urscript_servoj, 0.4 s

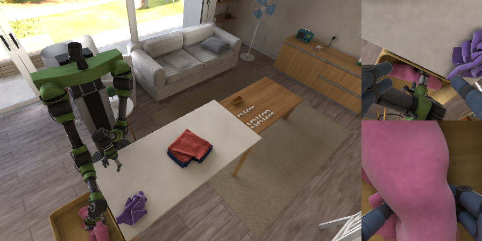R joints 8 35 57 -40 -86 -96, 663 -371 712, 0 0 -100, 2 100 0, 48, tips 0 -34 145, 12 31 146, -12 31 147. L joints -45 33 111 -38 -107 -126, 517 -130 998, 19 -23 -95, 89 45 7, 74, tips 0 46 145, 12 -45 146, -12 -45 147. Torso joints 508. Base. Camera 1217 -205 2140, -49 45 -75, 62 78 5
servoj([0.1381, 0.6097, 0.9866, -0.6913, -1.5096, -1.6778]) # right
rq_move(159) # right
set_thumb([0.000, -0.034, 0.145]) # right
set_index([0.012, 0.031, 0.146]) # right
set_middle([-0.012, 0.031, 0.147]) # right
servoj([-0.7897, 0.5674, 1.9334, -0.6680, -1.8700, -2.1972]) # left
rq_move(105) # left
set_thumb([0.000, 0.046, 0.145]) # left
set_index([0.012, -0.045, 0.146]) # left
set_middle([-0.012, -0.045, 0.147]) # left
set_torso([0.508])
set_base([0.000, 0.000, 0.0000])

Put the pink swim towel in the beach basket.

servoj([0.1408, 0.6094, 0.9944, -0.6890, -1.5133, -1.6847]) # right
rq_move(104) # right
set_thumb([0.000, -0.050, 0.146]) # right
set_index([0.012, 0.049, 0.146]) # right
set_middle([-0.012, 0.049, 0.147]) # right
servoj([-0.7902, 0.5680, 1.9322, -0.6684, -1.8698, -2.1969]) # left
set_base([0.000, 0.000, -0.0002])
